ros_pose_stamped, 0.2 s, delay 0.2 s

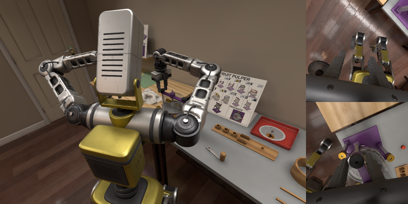R 449 -27 265, 1 0 -100, 78 -63 1, 37. L 246 174 323, 0 0 -100, -4 -100 0, 48. Base. Camera -339 -269 704, 78 31 -54, 31 -95 -10
right_pose: {position: {x: 0.4493, y: -0.0266, z: 0.2654}, orientation: {x: 0.902, y: 0.431, z: 0.002, w: 0.002}}
right_gripper: {position: 0.0371}
left_pose: {position: {x: 0.2461, y: 0.1738, z: 0.3229}, orientation: {x: 1.000, y: -0.021, z: 0.000, w: 0.001}}
left_gripper: {position: 0.0480}
base: {forward: 0.0000, left: 0.0000, turn_left: 0.000}

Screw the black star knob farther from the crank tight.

right_pose: {position: {x: 0.4492, y: -0.0268, z: 0.2650}, orientation: {x: 0.878, y: 0.478, z: 0.001, w: 0.001}}
left_pose: {position: {x: 0.2460, y: 0.1738, z: 0.3229}, orientation: {x: 1.000, y: -0.021, z: 0.000, w: 0.001}}
